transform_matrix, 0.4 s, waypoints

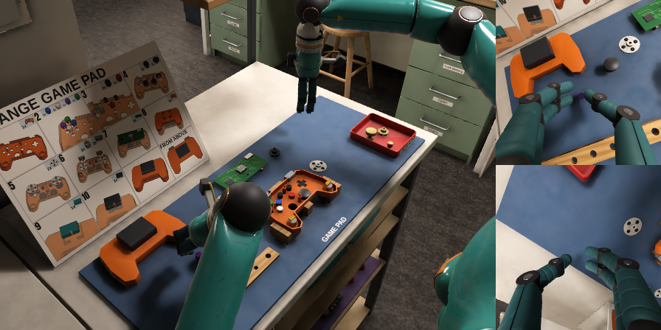R 629 -285 102, 0 0 -100, -61 79 0, 19, tips 0 -19 146, 12 18 147, -12 17 147. L 557 166 63, 55 -9 -83, -44 -88 -20, 15, tips 0 17 145, 12 -15 146, -12 -16 147. Base. Camera 147 525 720, 47 -58 -66, -78 -63 0
right matrix: -0.789 -0.615 -0.001 0.629 -0.615 0.789 -0.001 -0.285 0.001 0.000 -1.000 0.102; gripper: 0.019; thumb: 0.000 -0.019 0.146; index: 0.012 0.018 0.147; middle: -0.012 0.017 0.147
left matrix: 0.708 -0.439 0.554 0.557 -0.474 -0.876 -0.089 0.166 0.524 -0.200 -0.828 0.063; gripper: 0.015; thumb: 0.000 0.017 0.145; index: 0.012 -0.015 0.146; middle: -0.012 -0.016 0.147
base: 0.000 0.000 0.000

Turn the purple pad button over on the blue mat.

right matrix: -0.789 -0.615 -0.001 0.629 -0.615 0.789 0.000 -0.285 0.000 0.001 -1.000 0.102; gripper: 0.020
left matrix: 0.962 -0.018 0.272 0.559 -0.043 -0.995 0.086 0.166 0.269 -0.095 -0.958 0.065; thumb: 0.000 0.016 0.145
